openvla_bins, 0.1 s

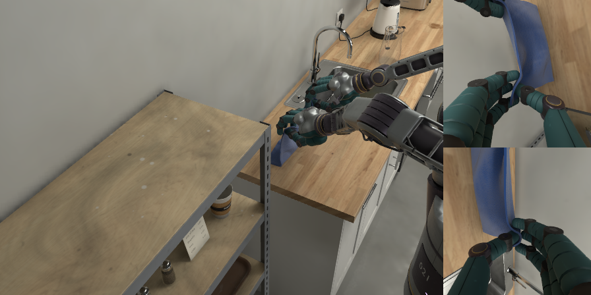R 415 -214 2041, -65 21 73, -56 -78 -27, 2, tips 0 -8 231, 37 0 231, 0 22 236, -37 6 231. L 283 -74 1893, -41 4 91, 39 91 13, 0, tips 0 4 229, 37 -6 232, 0 -23 237, -37 -5 231. Camera 2309, -6 -76 -65

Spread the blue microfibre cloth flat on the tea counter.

138 141 131 126 130 127 0 128 128 128 128 128 128 128 128 128 128 128 128 138 141 131 126 129 127 0 128 128 128 128 128 128 128 128 128 128 128 128
